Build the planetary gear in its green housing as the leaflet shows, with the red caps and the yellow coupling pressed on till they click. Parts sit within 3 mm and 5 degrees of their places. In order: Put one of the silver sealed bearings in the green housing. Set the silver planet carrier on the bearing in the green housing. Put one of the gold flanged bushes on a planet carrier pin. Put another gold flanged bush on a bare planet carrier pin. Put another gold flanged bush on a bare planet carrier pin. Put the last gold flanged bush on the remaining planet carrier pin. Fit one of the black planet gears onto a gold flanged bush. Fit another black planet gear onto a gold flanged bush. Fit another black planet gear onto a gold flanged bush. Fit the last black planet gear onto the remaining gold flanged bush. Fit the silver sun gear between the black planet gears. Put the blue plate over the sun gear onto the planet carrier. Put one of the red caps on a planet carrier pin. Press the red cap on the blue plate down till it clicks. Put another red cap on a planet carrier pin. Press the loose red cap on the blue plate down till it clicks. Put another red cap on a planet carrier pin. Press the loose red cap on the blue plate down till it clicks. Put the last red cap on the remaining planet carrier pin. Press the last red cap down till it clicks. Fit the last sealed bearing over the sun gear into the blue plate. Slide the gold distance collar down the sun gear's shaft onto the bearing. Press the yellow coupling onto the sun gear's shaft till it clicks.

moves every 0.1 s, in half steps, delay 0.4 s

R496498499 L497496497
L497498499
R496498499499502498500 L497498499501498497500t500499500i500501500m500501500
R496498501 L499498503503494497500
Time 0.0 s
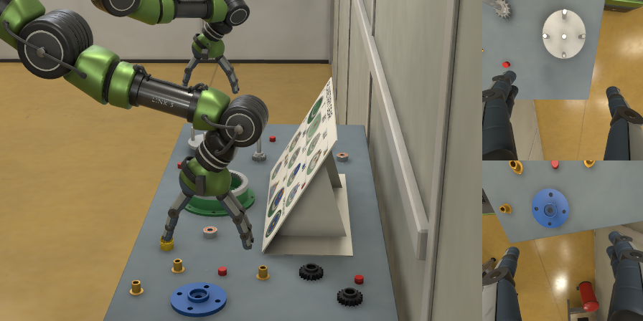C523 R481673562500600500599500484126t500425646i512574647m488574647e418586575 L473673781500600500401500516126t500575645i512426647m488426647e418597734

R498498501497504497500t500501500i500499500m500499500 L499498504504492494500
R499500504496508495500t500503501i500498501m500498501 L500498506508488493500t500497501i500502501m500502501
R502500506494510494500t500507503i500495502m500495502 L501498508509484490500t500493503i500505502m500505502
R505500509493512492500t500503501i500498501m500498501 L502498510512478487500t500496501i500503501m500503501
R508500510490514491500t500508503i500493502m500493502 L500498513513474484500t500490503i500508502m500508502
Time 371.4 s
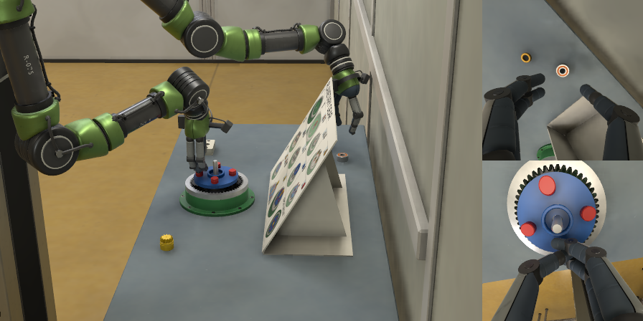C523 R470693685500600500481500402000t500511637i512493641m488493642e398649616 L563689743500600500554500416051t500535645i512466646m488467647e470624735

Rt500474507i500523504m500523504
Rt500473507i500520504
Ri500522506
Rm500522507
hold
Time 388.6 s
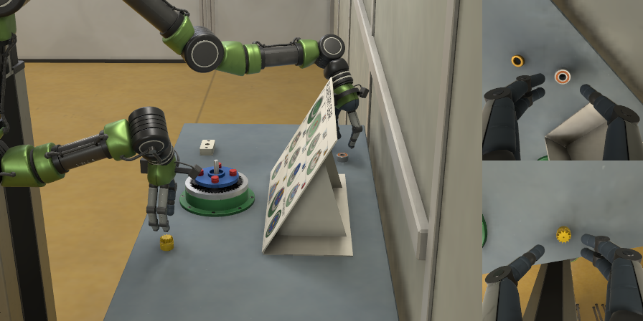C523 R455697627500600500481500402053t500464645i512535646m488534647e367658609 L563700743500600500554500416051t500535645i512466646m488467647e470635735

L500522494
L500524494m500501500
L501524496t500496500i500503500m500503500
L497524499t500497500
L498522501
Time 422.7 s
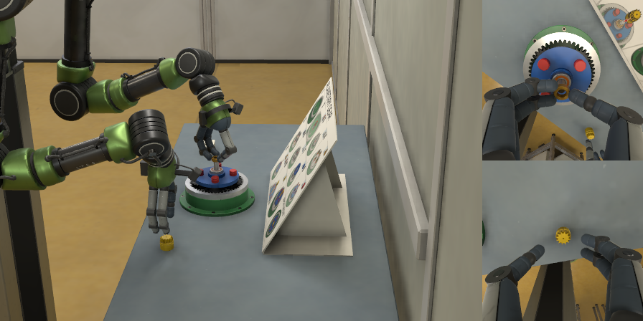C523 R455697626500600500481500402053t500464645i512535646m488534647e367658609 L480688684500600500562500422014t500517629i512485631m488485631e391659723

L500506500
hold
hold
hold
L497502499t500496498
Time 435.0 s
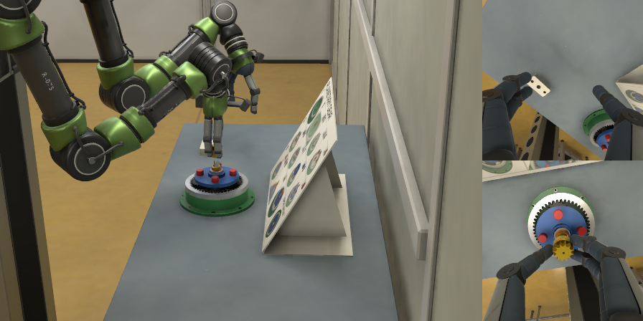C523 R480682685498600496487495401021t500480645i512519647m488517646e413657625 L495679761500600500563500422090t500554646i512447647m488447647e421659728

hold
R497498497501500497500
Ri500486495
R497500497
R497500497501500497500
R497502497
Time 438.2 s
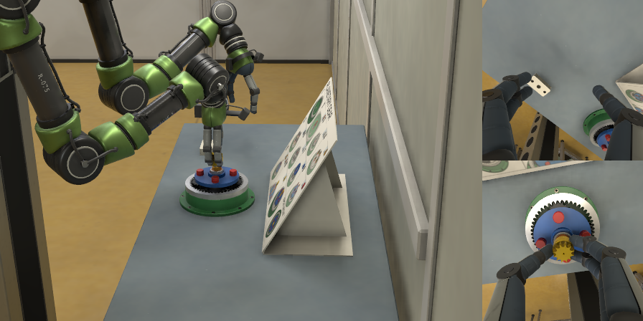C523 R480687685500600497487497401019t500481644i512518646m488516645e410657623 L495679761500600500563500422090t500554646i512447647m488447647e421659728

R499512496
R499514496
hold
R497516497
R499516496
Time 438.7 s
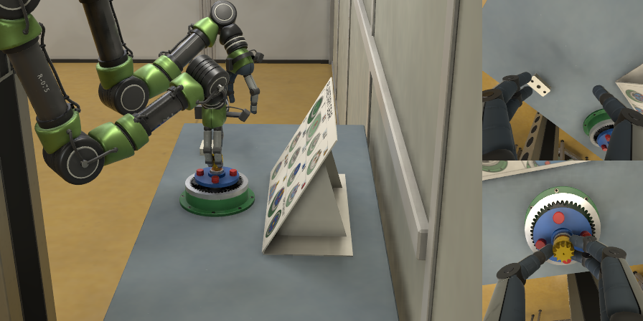C523 R480688685500600497487497401019t500481644i512518646m488516645e410658623 L495679761500600500563500422090t500554646i512447647m488447647e421659728

R498518494
R498518494
Rt500529485i500474489
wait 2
R499518496
R499520496
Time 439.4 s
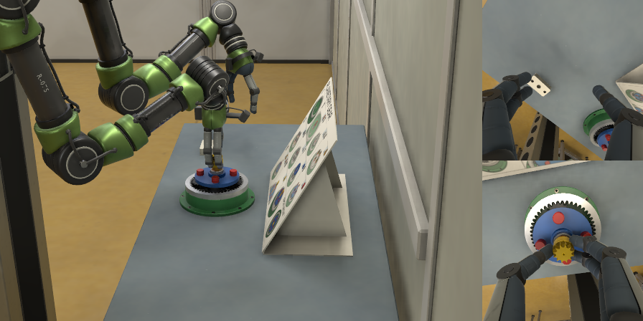C523 R480688685501600497487498401019t500481644i512518646m488516645e410658623 L495679761501600500563500422090t500554646i512447647m488447647e421659728

R498522494
R496522495
R496524495
hold
R498524494
hold
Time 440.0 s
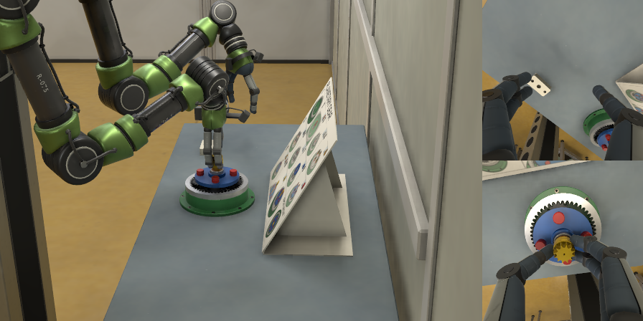C523 R480688685501600497487498401019t500482643i512519646m488517645e410658623 L495679761501600500563500422090t500554646i512447647m488447647e421659728

hold
R498520494t500523490i500478491m500482493
R498516494t500518494i500482494m500485496
R498512494t500515495i500484495m500488497
R498508494t500513496i500486496m500490497
R499504496t500512497i500487497m500491498
R499500496t500511497i500488497m500492498
R498498494t500510497i500489497
R498498494t500510497m500493498
R497496497t500509497
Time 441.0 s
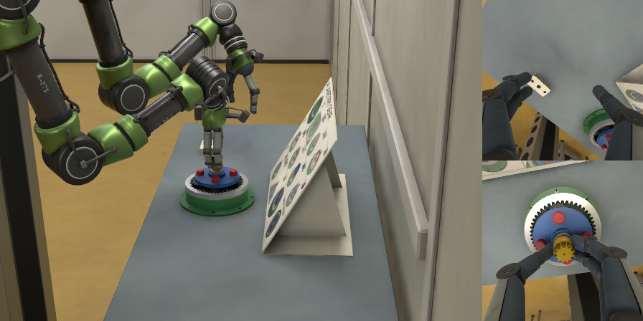C523 R480688685501600497487497401020t500481644i512519646m488517646e410658623 L495679761500600500563500422090t500554646i512447647m488447647e421659728

R497494497i500490497m500494498
R497492497
R497490497
hold
Rt500509498
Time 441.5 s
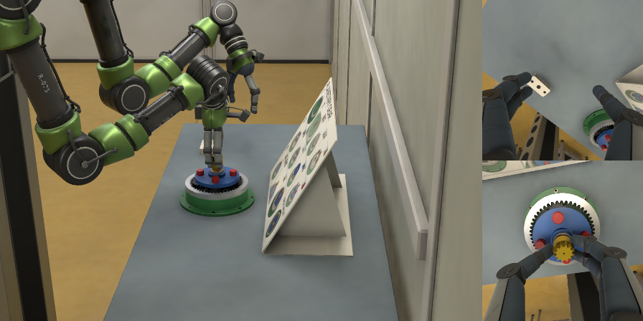C523 R480688685500600497487497401021t500480645i512519647m488517646e410658623 L495679761500600500563500422090t500554646i512447647m488447647e421659728

hold
hold
R498496501
R500498500
R500500500
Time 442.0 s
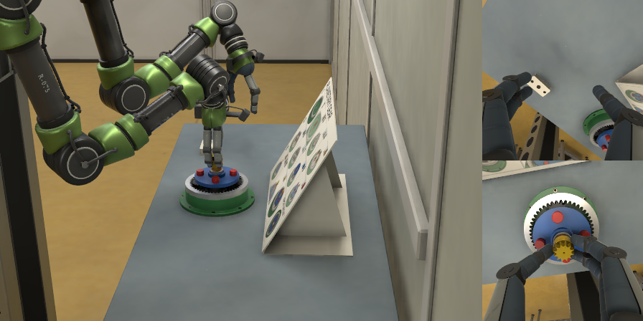C523 R480687685500600497487497401021t500480645i512519647m488517646e410658623 L495679761500600500563500422090t500554646i512447647m488447647e421659728

R500500500
hold
R497500499
hold
hold
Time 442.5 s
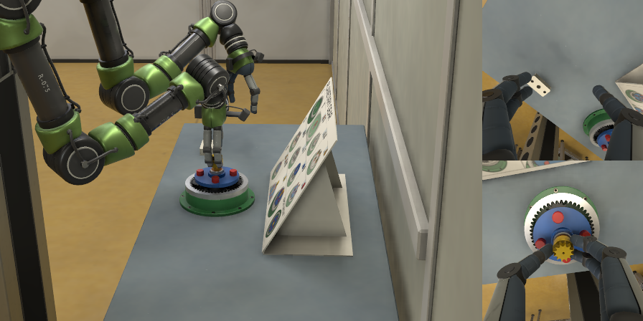C523 R480687685500600497487497401021t500480645i512519647m488517646e410658623 L495679761500600500563500422090t500554646i512447647m488447647e421659728

Rt500505499i500495499m500497500
Rt500499500i500499500m500500501
Rt500498500i500502500m500502500
Rt500497500i500503500m500503500
Rt500497500i500504500m500504500
Rt500493500i500509500m500509500
Rt500490500i500511499m500513500
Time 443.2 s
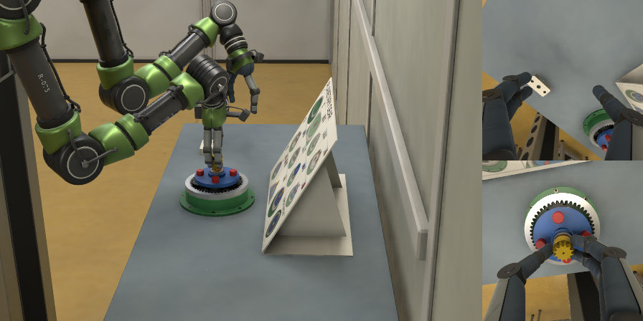C523 R480687685500600497487497401024t500478646i512520648m488518647e410658623 L495679761500600500563500422090t500554646i512447647m488447647e421659728

Rt500492500i500508499m500510500
hold
hold
hold
hold
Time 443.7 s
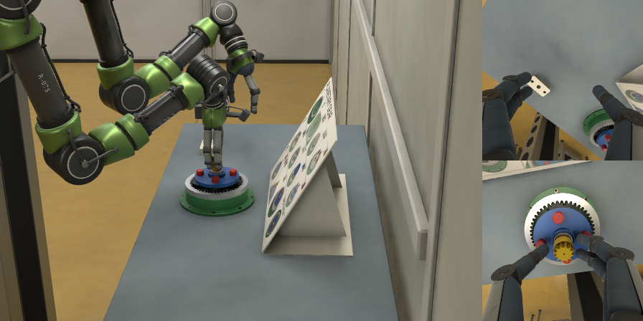C523 R480687685500600497487497401042t500470646i512530647m488528647e410658623 L495679761500600500563500422090t500554646i512447647m488447647e421659728

R497490499t500498500i500501500m500502500
R497480499t500496500i500504500m500504500
R499466498t500496500m500504500
R499456498t500497500i500504500
R498452494t500496500i500505500m500504500
R495452487t500496500m500504500
R491460476t500495500i500505500m500505500
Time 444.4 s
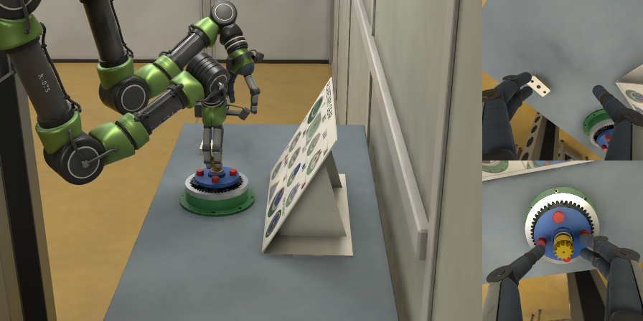C523 R480685685500600497487497401053t500464646i512535647m488535647e410657623 L495679761500600500563500422090t500554646i512447647m488447647e421659728

R487470464
R486478456t500496500i500504500m500505500
R486484450500502500500t500496500i500504500
R485486442502502499500t500495500i500505500m500505500
R482486432
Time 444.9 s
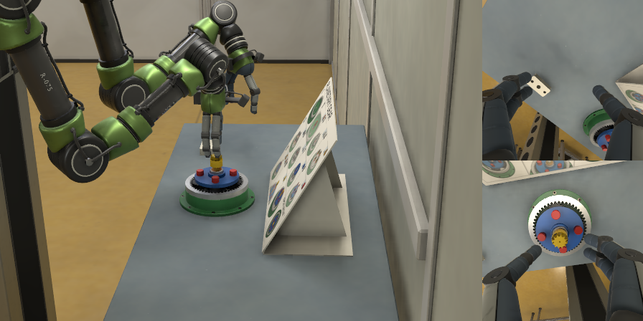C523 R480677682500600497487497401064t500459646i512540647m488540647e412657624 L495679761500600500563500422090t500554646i512447647m488447647e421659728

R476486417503502501500t500494500i500506500m500507500
R473486408t500496500i500504500m500504500
R472486406t500493500i500507500m500507500
R473486408500502500500t500496500i500504500m500504500
R476486417t500493500i500507500m500507500
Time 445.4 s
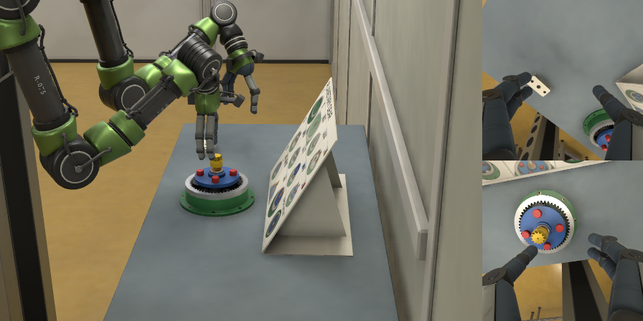C523 R477674672501600498486498401074t500454646i512545647m488545647e408658620 L495679761500600500563500422090t500554646i512447647m488447647e421659728

R478486427500502500500t500496500i500504500
R483488440501502502500t500495500i500505500m500505500
R487490452t500496500i500504500m500504500
R489494464
R492496471
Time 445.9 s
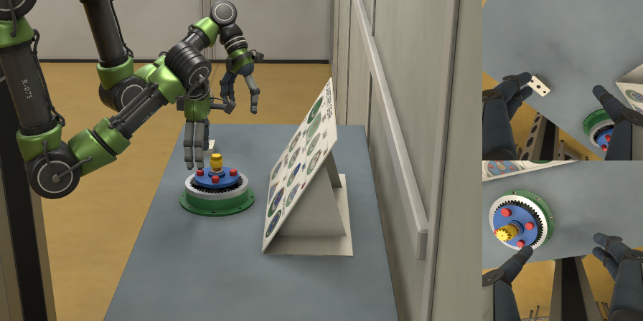C523 R472672655500600499485499401091t500445646i512553647m488553647e401660613 L495679761500600500563500422090t500554646i512447647m488447647e421659728

R493496481
hold
hold
hold
hold
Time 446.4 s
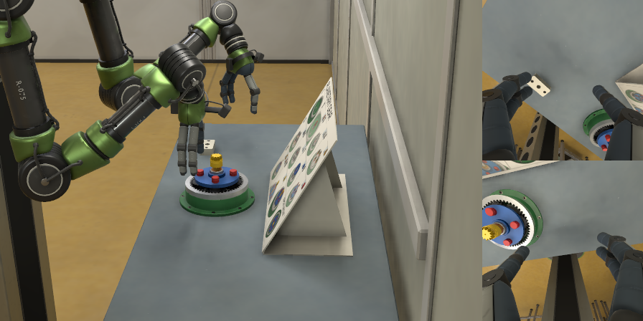C523 R470670646500600500484500401100t500441646i512558647m488558647e397661611 L495679761500600500563500422090t500554646i512447647m488447647e421659728

hold
hold
hold
hold
hold
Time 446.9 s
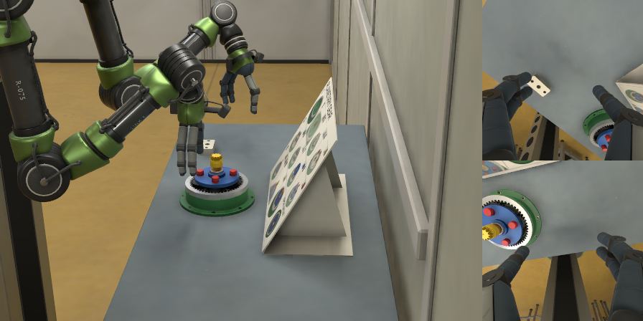C523 R470670646500600500484499401100t500441646i512558647m488558647e397661611 L495679761500600500563500422090t500554646i512447647m488447647e421659728

hold
hold
hold
hold
hold
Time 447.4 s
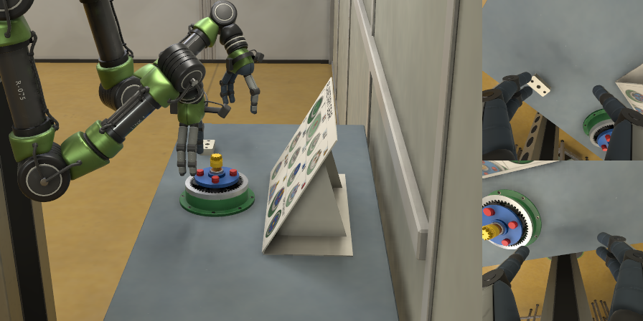C523 R470670646500600499484499401100t500441646i512558647m488558647e397661611 L495679761500600500563500422090t500554646i512447647m488447647e421659728

done
